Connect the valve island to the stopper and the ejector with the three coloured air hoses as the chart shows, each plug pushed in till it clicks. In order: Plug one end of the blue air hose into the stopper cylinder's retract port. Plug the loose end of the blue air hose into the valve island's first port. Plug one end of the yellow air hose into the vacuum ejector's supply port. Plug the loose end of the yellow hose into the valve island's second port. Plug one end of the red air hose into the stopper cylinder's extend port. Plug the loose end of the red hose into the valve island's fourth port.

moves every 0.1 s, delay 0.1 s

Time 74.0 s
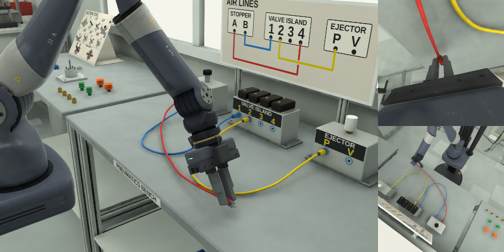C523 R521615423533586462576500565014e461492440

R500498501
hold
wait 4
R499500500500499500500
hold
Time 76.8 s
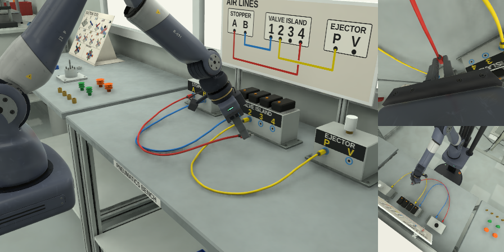C523 R539606489549587507485500599014e458494460

R523509535501481500500
R524510530500482499500
R523510524500482499500
R517507516501484500500
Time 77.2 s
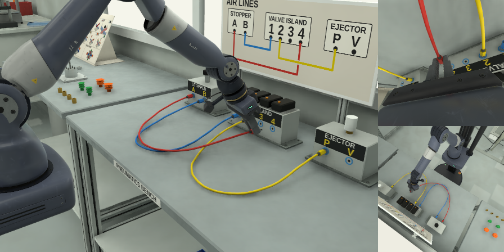C523 R550611505545587521458500591014e466504465

R511504509501487500500
R504501503500492499500
hold
R499499499500500500500
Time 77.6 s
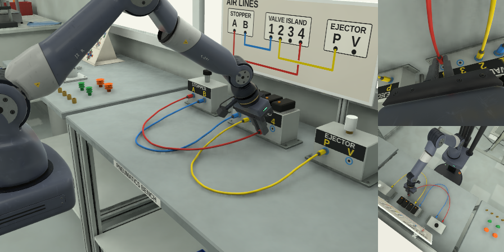C523 R555613510541587530441500581014e471510465

hold
R501499500
R504499501
R508500502
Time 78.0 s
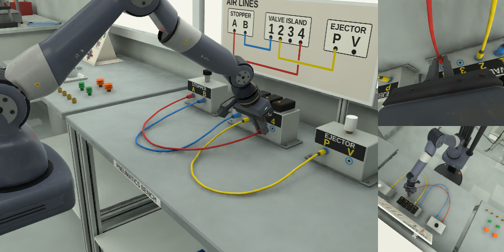C523 R556613511540587530441500581014e471511465

R509500503
R508499504
R507499505
R507499505
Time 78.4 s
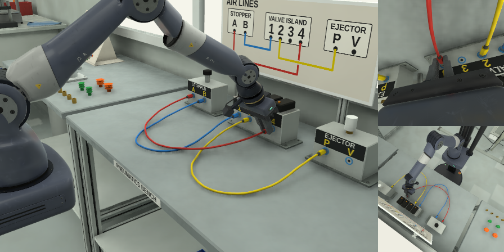C523 R559613512540587530441500581014e473514466

R507499505
R508499505
R507499505
R505499503
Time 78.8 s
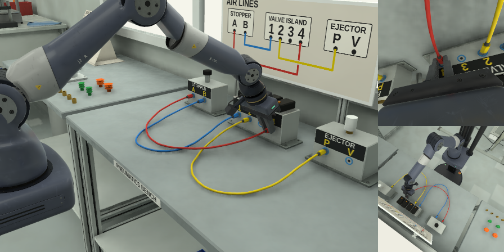C523 R561613513539587529441500581014e474516467

R502499501
R499499499
R498499498
hold
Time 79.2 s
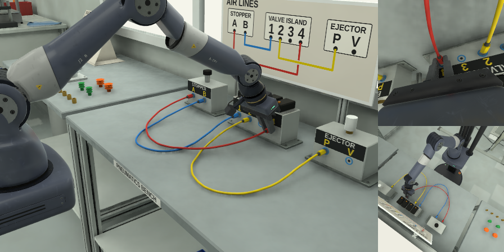C523 R561613513540587529441500581014e473515467

hold
R498499499500500500515
R498499499500500500510
hold
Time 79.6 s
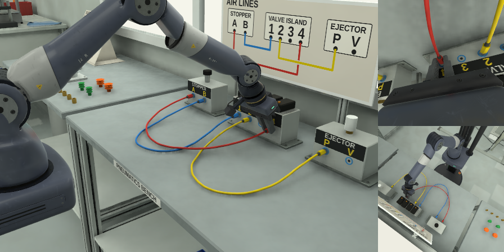C523 R560614513540587529441500581020e473515467

hold
R499497498500500500504
R495488496
R489477493500500500525
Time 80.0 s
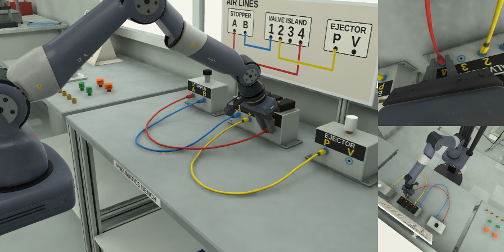C523 R560613513540587529441500581027e473515467

R482467488
R477462483500500501533
R472458480
R470458478500500500535
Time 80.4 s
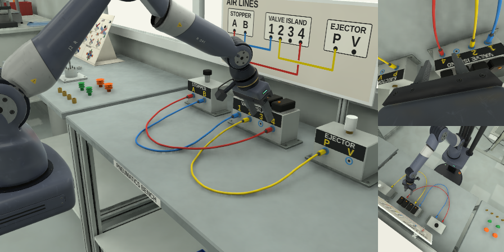C523 R552598507540587530441500581059e465502462

R471461479
R472463479500500500538
R476470482
R482478487
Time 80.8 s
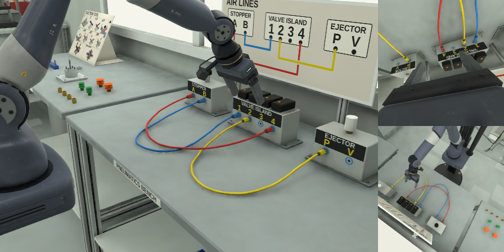C523 R539581498541586530441500581095e451487454

R491488493
R497496498
hold
hold
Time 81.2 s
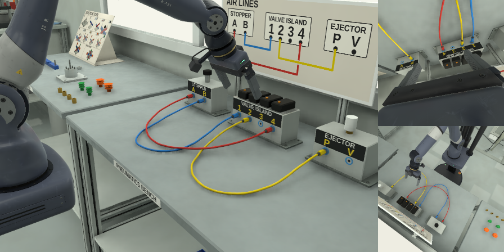C523 R536577496541586530441500581110e445483451

hold
hold
hold
hold
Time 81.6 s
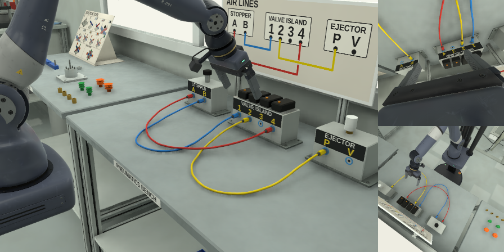C523 R536577496540587530441500581110e445483451

hold
hold
hold
hold
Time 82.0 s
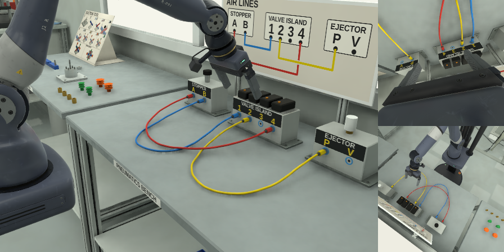C523 R536577496540587530441500581110e445483451

done
